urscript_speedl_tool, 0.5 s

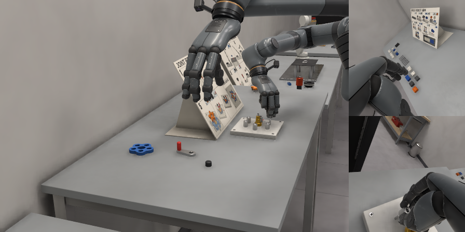R 328 489 1529, 4 100 -3, 21 -4 -98, 7, tips 16 35 123, 25 60 124, 6 57 125, -14 43 57. L 57 219 871, 0 100 0, 53 0 85, 96, tips 17 13 122, 29 -106 123, 6 -107 125, -18 -107 121. Camera 1373, -1 31 95, 100 3 0

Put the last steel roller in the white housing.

speedl(in_tool([-0.002, -0.003, 0.025, 0.00, 0.00, 0.00]), a=5) # right
rq_move(255) # right
set_thumb([0.000, 0.000, 0.000]) # right
set_index([0.000, 0.000, 0.000]) # right
set_middle([0.000, 0.000, 0.000]) # right
set_ring([0.000, 0.000, 0.000]) # right
speedl(in_tool([0.000, 0.000, 0.000, 0.00, 0.00, 0.00]), a=5) # left
rq_move(0) # left
set_thumb([0.000, 0.000, 0.000]) # left
set_index([0.000, 0.000, 0.000]) # left
set_middle([0.000, 0.000, 0.000]) # left
set_ring([0.000, 0.000, 0.000]) # left
